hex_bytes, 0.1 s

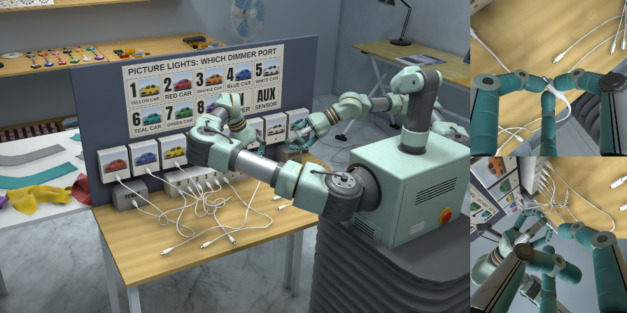R 190 715 1459, -85 52 -11, 35 39 -85, 31, tips 0 28 102, 19 11 147, -18 10 146. L 65 768 1419, 35 92 17, 83 -39 41, 12, tips 0 15 132, 11 -7 131, -12 -7 132. Base. Camera 924, 0 47 88, 100 0 0

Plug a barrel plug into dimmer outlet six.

7B381386F8037C9816C7080080080080080080080080080080280D7EA79C84276DFFF800800800800800800800800800800800800
